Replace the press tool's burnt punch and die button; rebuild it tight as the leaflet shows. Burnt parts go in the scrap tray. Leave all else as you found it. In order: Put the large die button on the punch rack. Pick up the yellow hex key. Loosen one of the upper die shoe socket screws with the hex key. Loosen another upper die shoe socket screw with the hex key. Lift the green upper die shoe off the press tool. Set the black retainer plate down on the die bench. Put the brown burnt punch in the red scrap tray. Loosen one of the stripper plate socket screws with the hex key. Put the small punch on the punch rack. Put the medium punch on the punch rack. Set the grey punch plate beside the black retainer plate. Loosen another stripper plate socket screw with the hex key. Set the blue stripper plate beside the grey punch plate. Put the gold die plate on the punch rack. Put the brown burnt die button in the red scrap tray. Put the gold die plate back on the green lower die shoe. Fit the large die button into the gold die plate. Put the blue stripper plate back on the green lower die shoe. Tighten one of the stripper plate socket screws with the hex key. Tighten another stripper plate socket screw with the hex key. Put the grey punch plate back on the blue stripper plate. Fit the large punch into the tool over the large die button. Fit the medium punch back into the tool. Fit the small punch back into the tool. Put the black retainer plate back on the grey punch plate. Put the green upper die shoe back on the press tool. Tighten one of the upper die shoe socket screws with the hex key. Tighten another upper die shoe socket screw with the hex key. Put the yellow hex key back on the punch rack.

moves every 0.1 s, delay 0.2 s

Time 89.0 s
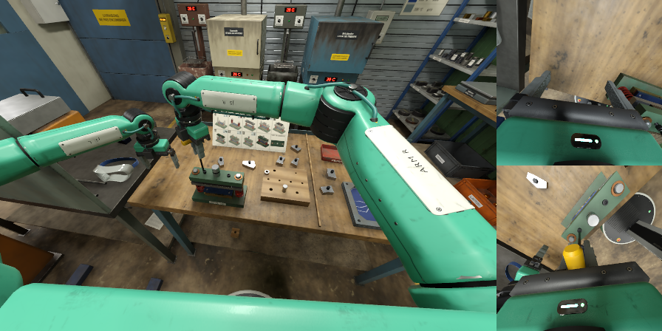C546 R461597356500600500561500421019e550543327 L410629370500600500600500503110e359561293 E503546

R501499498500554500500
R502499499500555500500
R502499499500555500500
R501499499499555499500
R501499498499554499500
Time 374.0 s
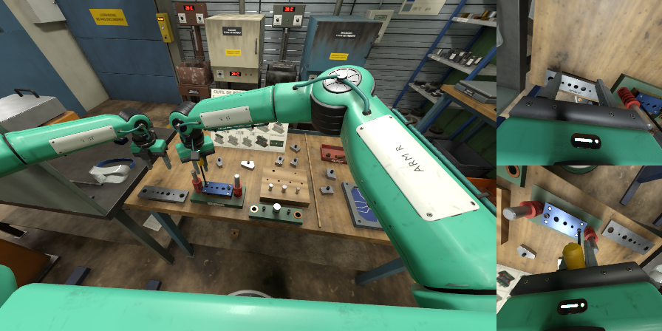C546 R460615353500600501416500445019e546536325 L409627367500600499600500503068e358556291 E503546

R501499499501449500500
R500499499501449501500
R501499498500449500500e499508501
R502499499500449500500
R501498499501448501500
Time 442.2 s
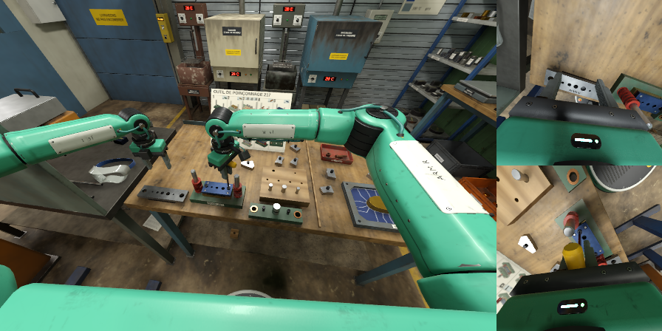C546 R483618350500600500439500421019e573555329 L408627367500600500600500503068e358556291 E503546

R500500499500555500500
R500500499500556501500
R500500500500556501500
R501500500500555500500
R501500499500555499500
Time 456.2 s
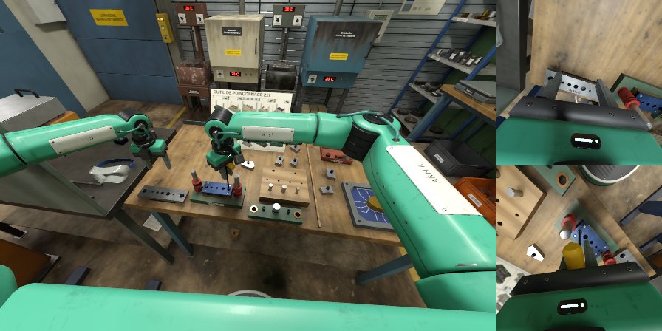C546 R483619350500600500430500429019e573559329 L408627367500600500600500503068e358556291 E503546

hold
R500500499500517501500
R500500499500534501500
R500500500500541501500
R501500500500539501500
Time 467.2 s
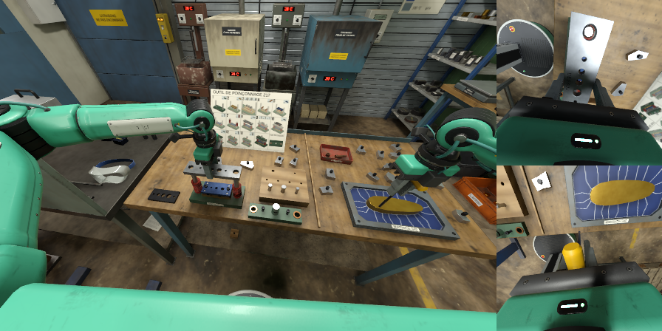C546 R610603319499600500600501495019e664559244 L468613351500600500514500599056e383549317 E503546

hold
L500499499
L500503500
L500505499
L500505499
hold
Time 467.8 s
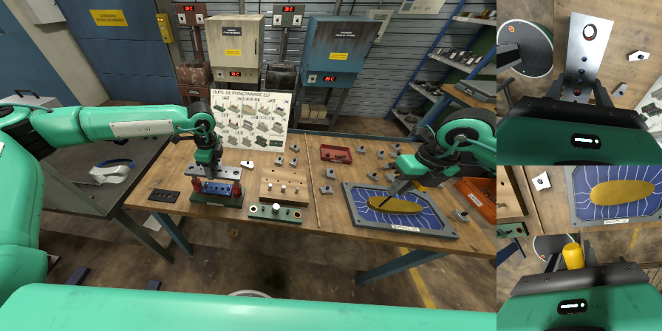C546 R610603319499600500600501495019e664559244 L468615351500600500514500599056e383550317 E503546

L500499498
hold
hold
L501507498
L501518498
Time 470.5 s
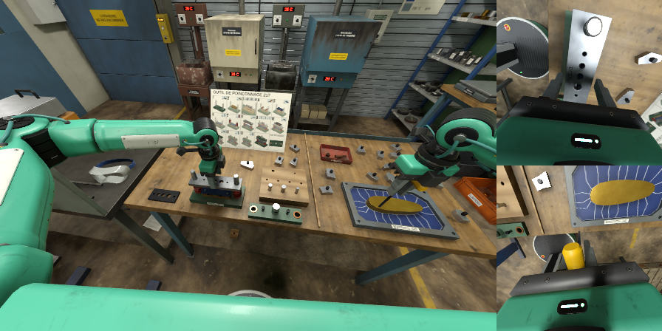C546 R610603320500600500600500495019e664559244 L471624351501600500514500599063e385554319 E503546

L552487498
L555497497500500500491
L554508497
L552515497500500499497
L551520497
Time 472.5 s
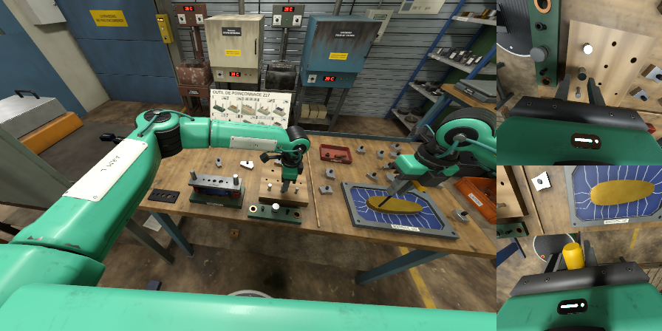C546 R610603320499600500600501495019e663559244 L536633350500600500515500599034e446561335 E503546

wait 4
L498499499
hold
hold
hold
L497506502500499500500
L496513504
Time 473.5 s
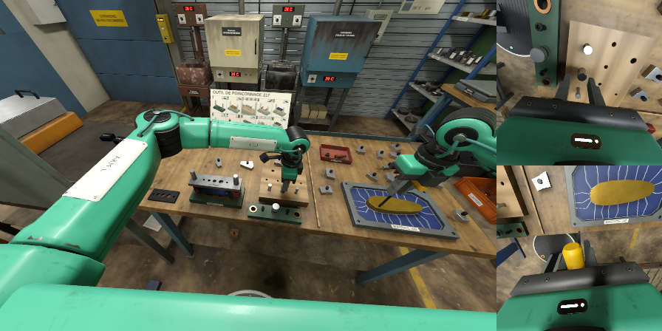C546 R610603320499600500600501495019e663559244 L536633350500600500515500599034e446561335 E503546

L497512503
L498507501
hold
L499500499501499500500
L499499499501499500466
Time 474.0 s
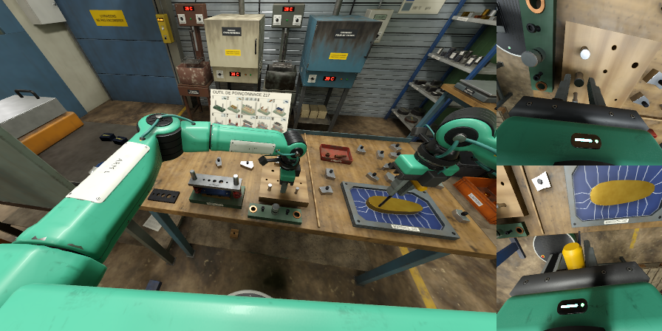C546 R610603319499600500600501495019e663559244 L535638351500600499514501599034e446564335 E503546

hold
hold
hold
L499498499
L499496499
L499491499
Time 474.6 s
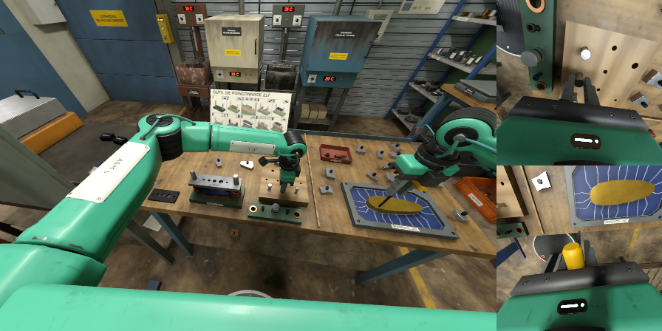C546 R610603320499600500600501495019e663559244 L535638352500600500513500599019e446564335 E503546

L499481499
L499473499
L499480499
hold
L499498499
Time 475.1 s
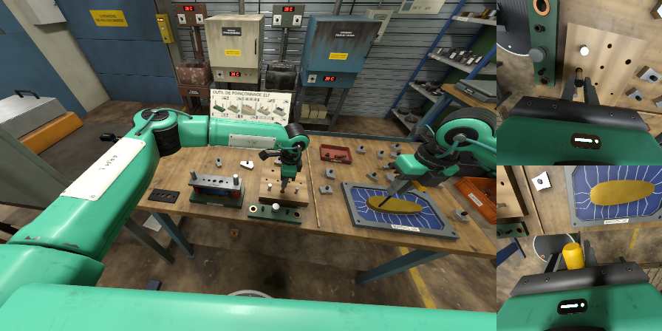C546 R610603319499600500600501495019e663559244 L536630352500600500513500599019e445560335 E503546

L499499499
L497496499
Re500499502 L487479499e490486500
L475462499
L463459499
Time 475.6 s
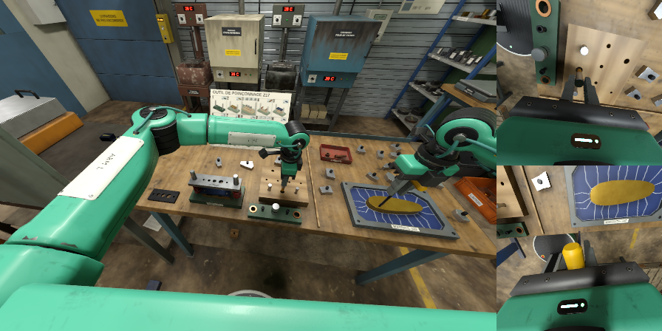C546 R610603319499600500600501495019e663559244 L535628351500600500513500599019e445559335 E503546

L455465499
L450469500499501500500
L449469500
L449470499
L449472499500500501500
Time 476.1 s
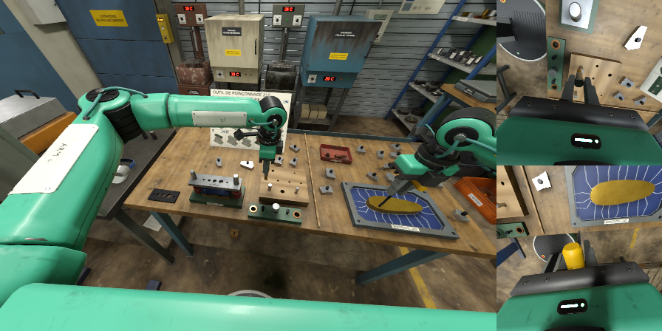C546 R610603320499600500600501495019e663559244 L514609351501600500514500599019e425548334 E503546

L447480499
L444490499e454496482
L446506499e455504481
L452520499e460511482
L466529499
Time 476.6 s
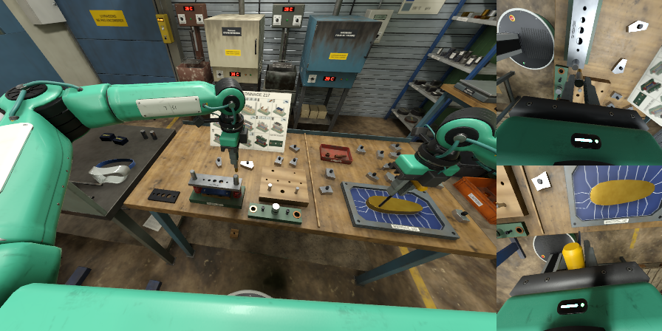C546 R610603320499600500600501495019e663559244 L486599351500600500514500599019e400543326 E503546

L480529499
L491519499
hold
hold
hold
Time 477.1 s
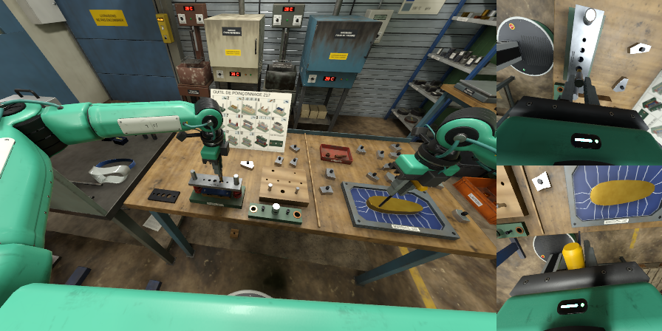C546 R610603320499600500600501495019e664559244 L474612351500600500514500599019e387549320 E503546

hold
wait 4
L499506499
L500513499
L500517498
L499517498
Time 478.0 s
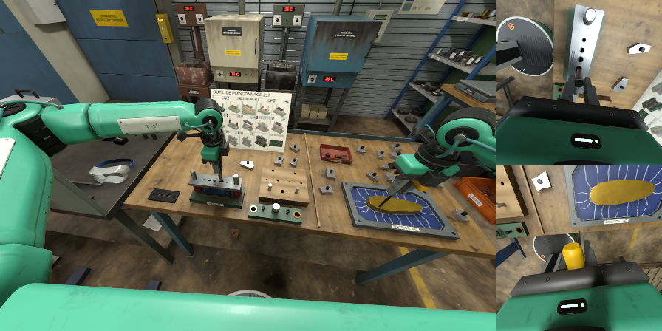C546 R610603320499600500600501495019e664559244 L474613351500600500514500599019e387550320 E503546

L499514499
L499509499
L499505499
hold
hold
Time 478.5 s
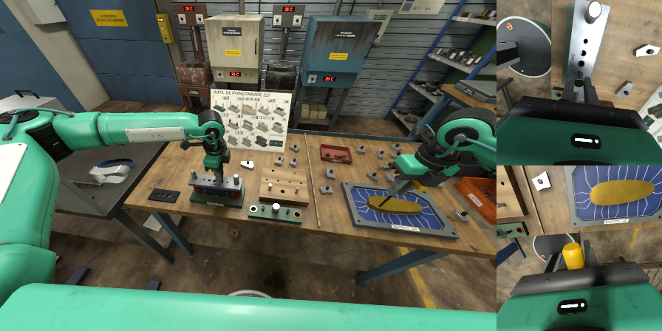C546 R610603320499600500600501495019e664559244 L474621351499600500514501599019e388554321 E503546

hold
L500507499
L500515499
L500515499
L500508499500501499500
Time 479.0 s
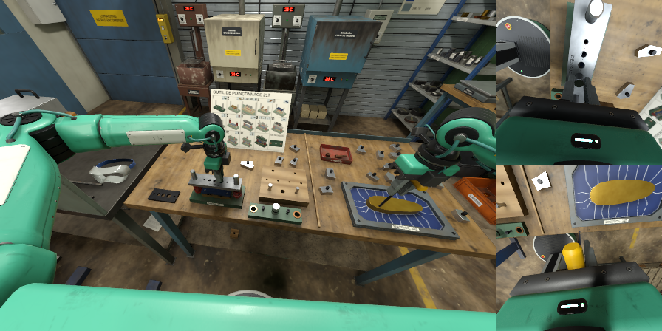C546 R610603320499600500600501495019e664559244 L474624351499600500514500599019e388555321 E503546

hold
hold
hold
L501500499500500500515
L501500499500500500512
hold
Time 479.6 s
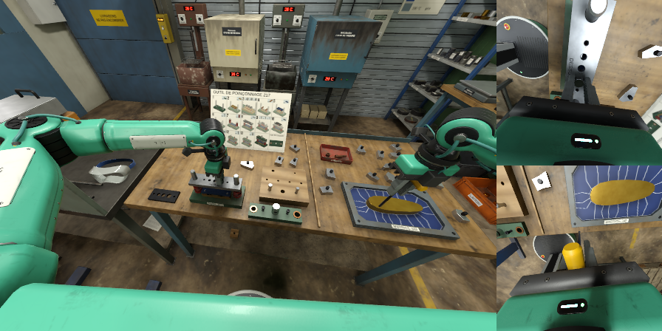C546 R610603320499600500600501495019e664559244 L474627351500600500515500599019e388557321 E503546

L499499499
hold
hold
L499493499
L501485499
L510474499
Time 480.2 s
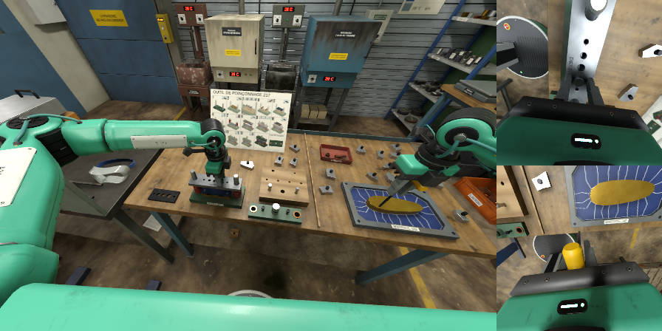C546 R610603320499600500600501495019e664559244 L474627351499600500515501599031e388557321 E503546

L521467500e517482509
L535472500e530484515
L545484500e541492519
L549498500e545500519
L549507501e546504517
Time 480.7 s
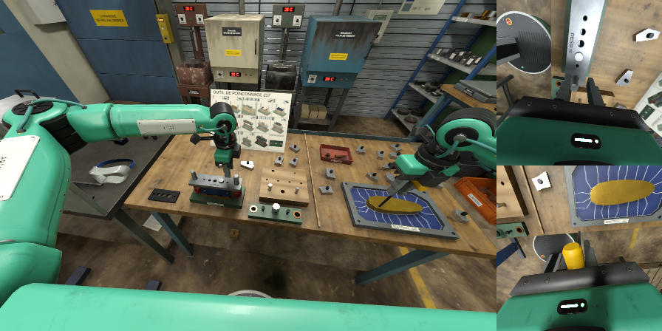C546 R610603320500600500600500495019e664559244 L486614351500600500515500599031e395551325 E503546

L546516500500500499500
L544522500
L543526500
L541526500501500499500
L531526499
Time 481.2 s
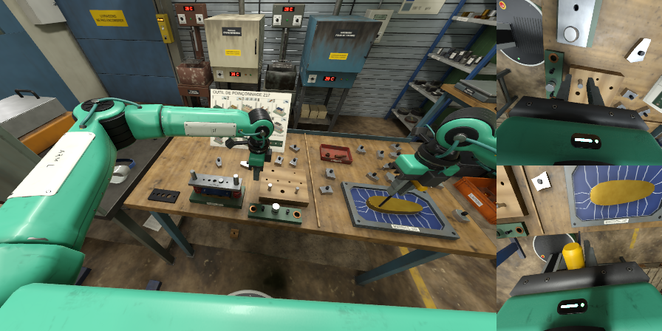C546 R610603320500600500600500495019e663559244 L511621352500600499515501599031e419554333 E503546

L518525499
L506515500
L500505500
hold
hold
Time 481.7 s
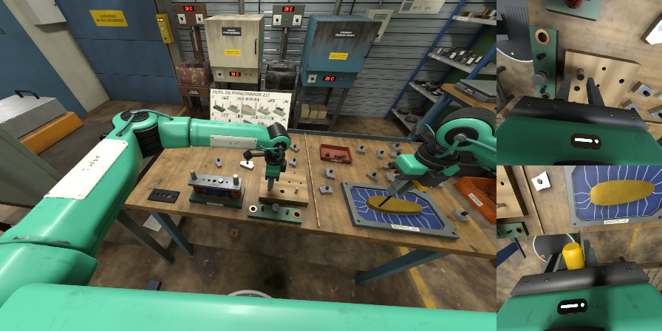C546 R610603319499600500600501495019e663559244 L523633353500600500515500599031e433561335 E503546

hold
hold
hold
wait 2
L499506500500499500500
L498512501
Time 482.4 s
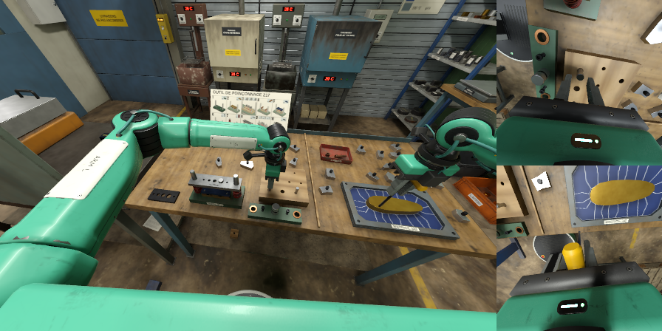C546 R610603320499600500600501495019e663559244 L523633353500600500515500599031e433561335 E503546

L498512500500499500500
L499506499
L499502499
hold
L499499499500500500469
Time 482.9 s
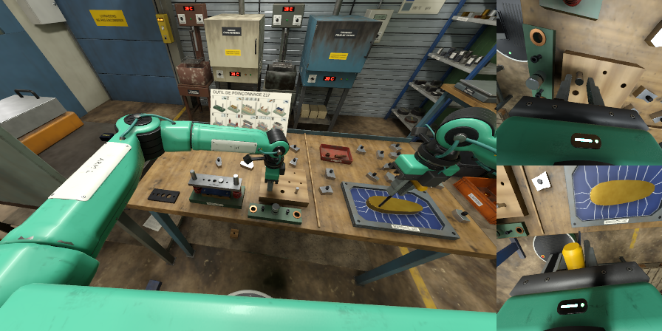C546 R610603319499600500600501495019e663559244 L523637353500600500514500599031e433564335 E503546

hold
L499499499
hold
hold
L499496499
L499492499
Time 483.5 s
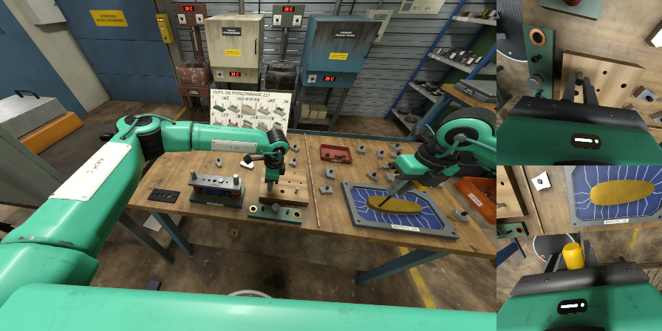C546 R610603320499600500600501495019e663559244 L522638353500600500514500599016e433564335 E503546

L499481499
L498473499
L499479499
hold
hold
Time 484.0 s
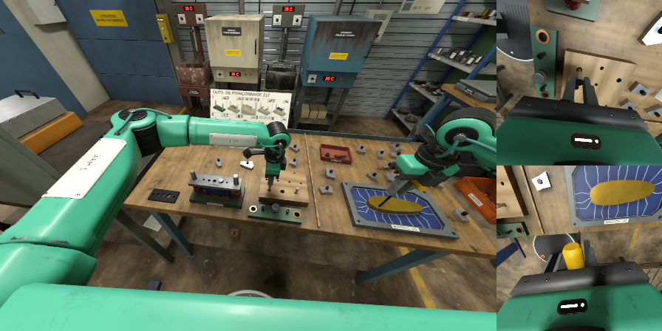C546 R610603319499600500600501495019e663559244 L522630353500600500514500599016e433560335 E503546

hold
L488481499
L477462498
L468456499
L462460498
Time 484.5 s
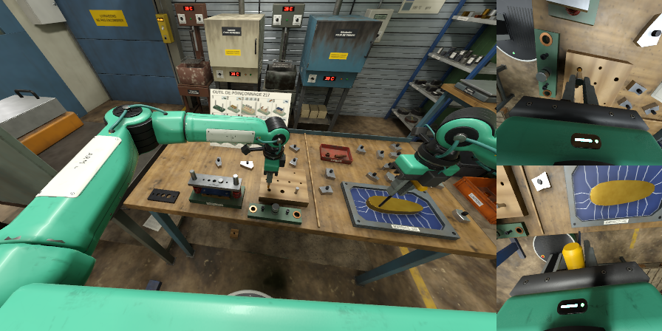C546 R610603319499600500600501495019e663559244 L519624353500600500513500599016e431558335 E503546

L461462499e465477491
L461464499e467480490
L458468498e464486488
L454475498e462490486
L450488498e458496483
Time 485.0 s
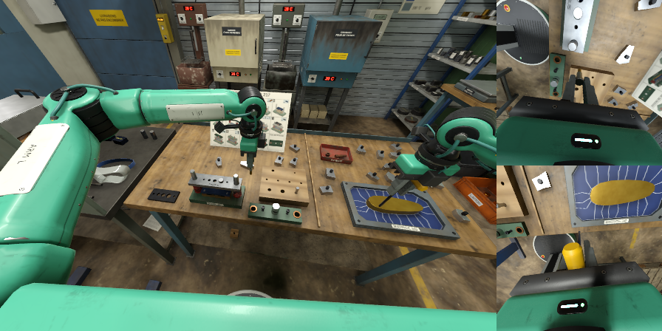C546 R610602320499600500600501495019e663559244 L501603353501600500513500599016e412546331 E503546

L449501498500501500500
L450514498
L454522499
L466526499
L479525499
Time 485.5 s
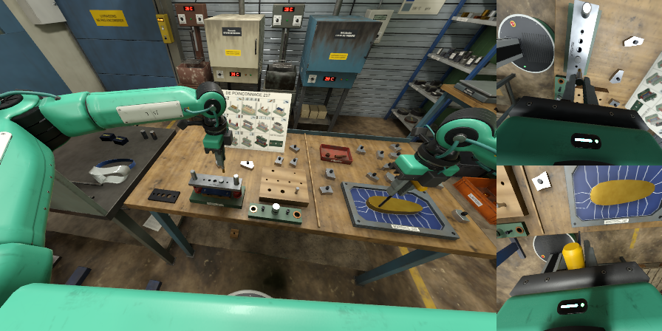C546 R610603320499600500600501495019e664559244 L475603352501600500514500599016e390546321 E503546

L491516499
hold
hold
hold
hold
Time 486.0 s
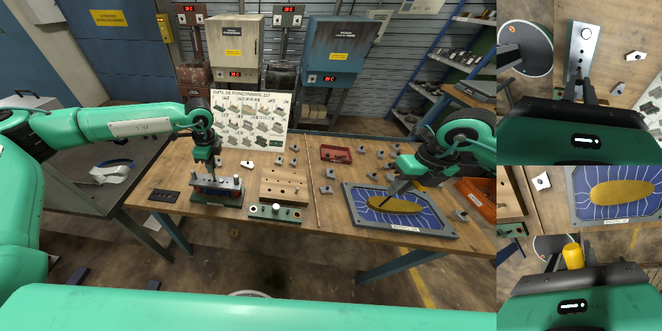C546 R610603320499600500600501495019e664559244 L467612352500600500514500599016e382552317 E503546

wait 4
L499506498
L499513498
L499517498
L499516499e503505502
L499513498
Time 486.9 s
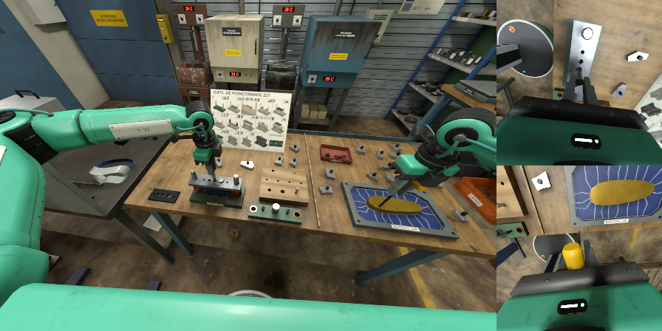C546 R610603320499600500600501495019e664559244 L467615352500600500514500599016e382553317 E503546

L499509499
L499505499
hold
hold
L499508499
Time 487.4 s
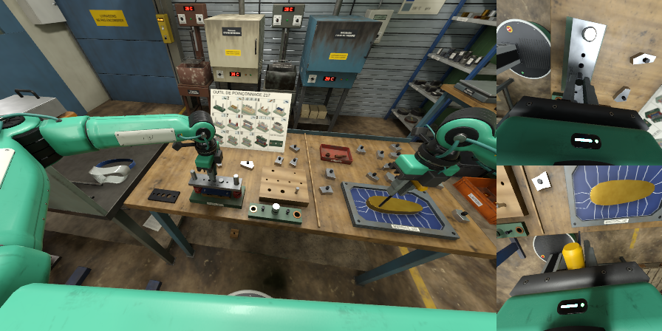C546 R610603320499600500600501495019e664559244 L467621352500600500514500599016e382555317 E503546

L499515499
L499514499
L499507499
L499502499
hold
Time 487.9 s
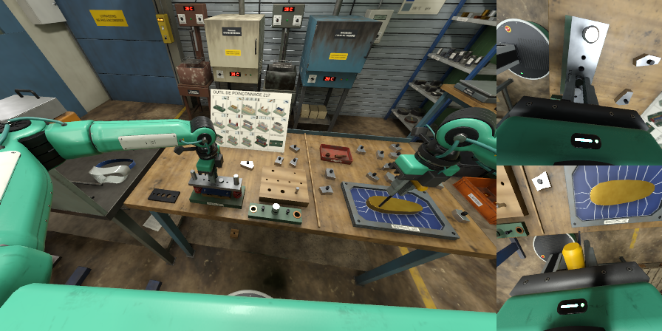C546 R610603320499600500600501495019e664559244 L467626351500600499514501599016e382558317 E503546

hold
L499500499500500500515
L499500499500500500512
hold
hold
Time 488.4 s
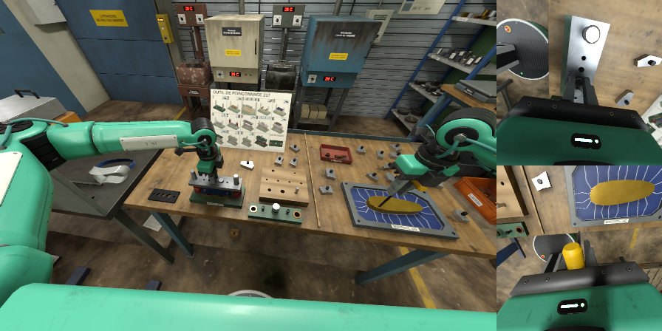C546 R610603320499600500600501495019e664559244 L467627352500600499514501599026e382558317 E503546

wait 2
L499493499
L502486499
L515475499
L530468498
L543472497
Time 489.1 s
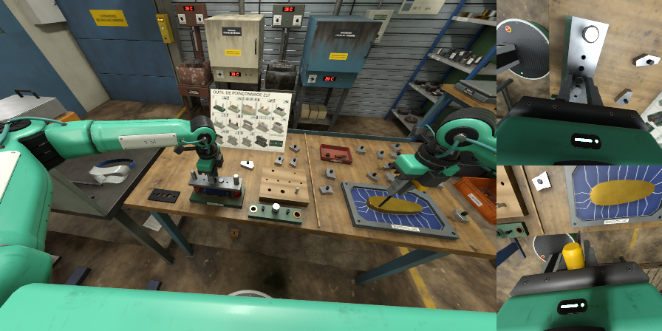C546 R610603320499600500600501495019e664559244 L468624351500600499514501599028e383557317 E503546

L550483496e546488523
L554493496e551494523
L555500496501500500500
L554507496
L553512496
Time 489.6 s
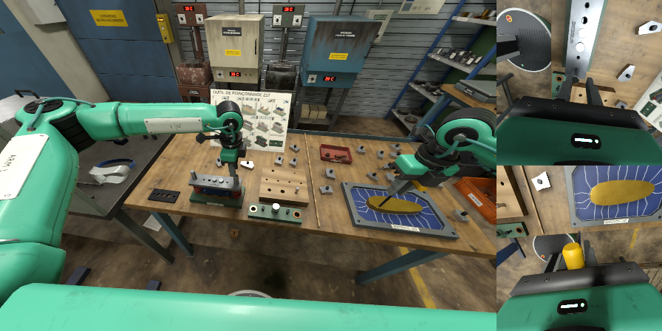C546 R610603320500600500600500495019e663559244 L491614351500600499514501599028e401551328 E503546

L553514497
L553515497
L552515496
L553515496
L553515497
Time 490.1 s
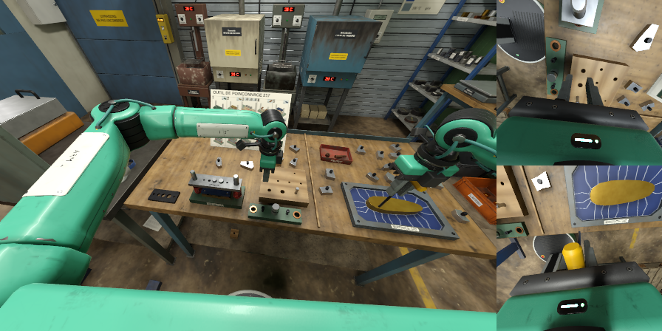C546 R610603320500600500600500495019e663559244 L520620350499600500514500599028e429555335 E503546

L550516497
L539519497
L525521498
L511515499
hold
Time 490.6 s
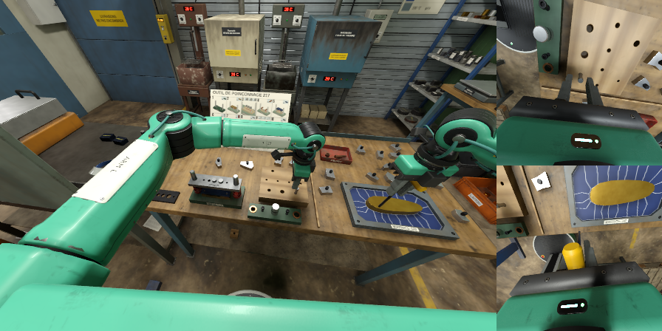C546 R610603320499600500600501495019e663559244 L546629349499600500514500599028e456562334 E503546

hold
hold
hold
hold
hold
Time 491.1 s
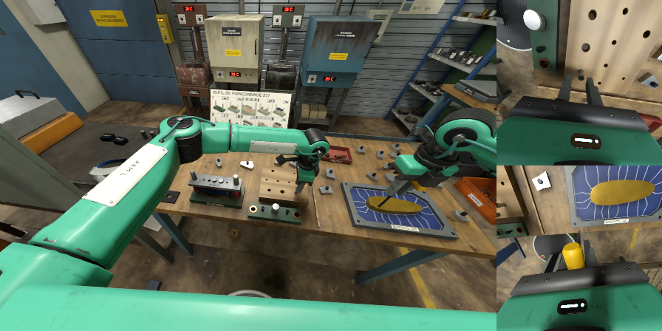C546 R610603320500600500600501495019e663559244 L550633349500600500514500599028e459564333 E503546

hold
hold
L499506501
L499512503499499500500
L499511502
L499506500
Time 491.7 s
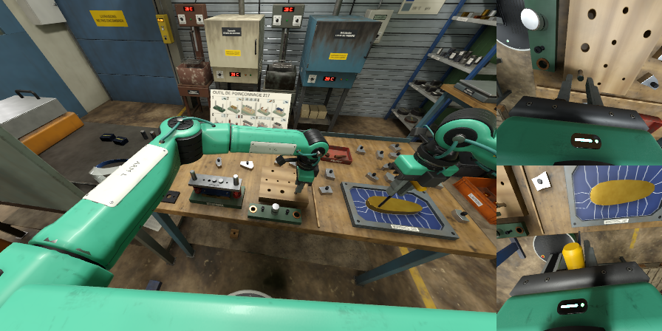C546 R610603320499600500600501495019e663559244 L550635349500600500514500599028e459565333 E503546

L499502499
hold
L498499499500500500472
hold
L499499499
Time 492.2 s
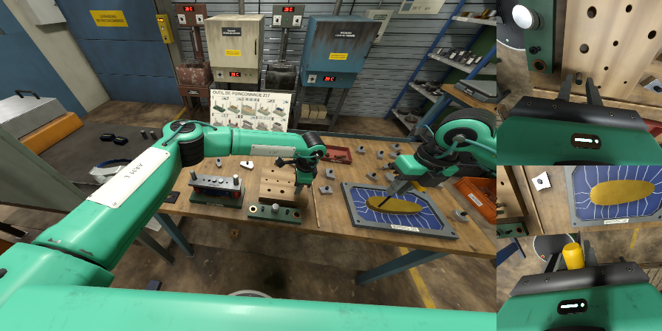C546 R610603320499600500600501495019e663559244 L550638350500600499514501599028e460567333 E503546

hold
hold
L499496499
L499492499
L499481499
L499473499
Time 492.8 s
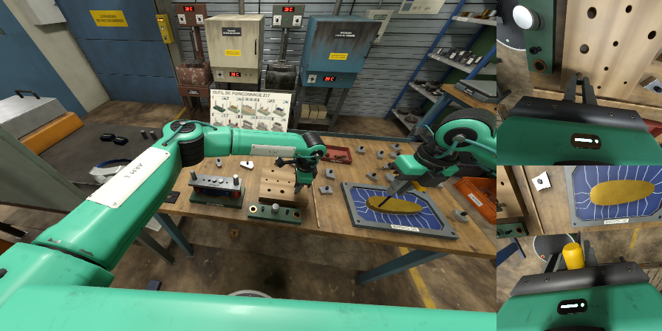C546 R610603320499600500600501495019e663559244 L550638350499600499514501599012e460567333 E503546

L499479499
hold
hold
hold
L484484500
